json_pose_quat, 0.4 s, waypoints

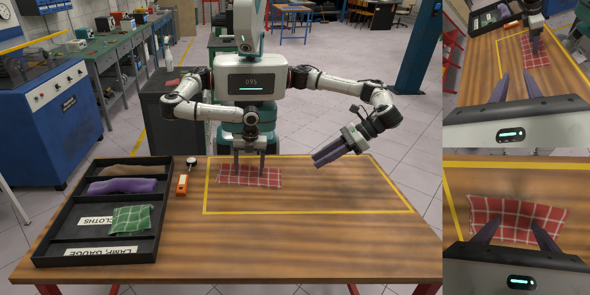R 384 -19 839, 0 0 -100, 13 99 0, 90. L 510 208 979, -4 -75 -67, -99 13 -9, 40. Base. Camera 1299 -106 1535, -85 -2 -53, -1 100 -2
{"right": {"position": [0.384, -0.019, 0.839], "rotation": [0.000, -0.066, -0.998, 0.001], "gripper": 0.090}, "left": {"position": [0.510, 0.208, 0.979], "rotation": [0.279, 0.588, -0.698, 0.299], "gripper": 0.040}, "base": [0.000, 0.000, 0.000]}

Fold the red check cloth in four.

{"right": {"position": [0.384, -0.018, 0.832], "rotation": [0.000, -0.066, -0.998, 0.000]}}
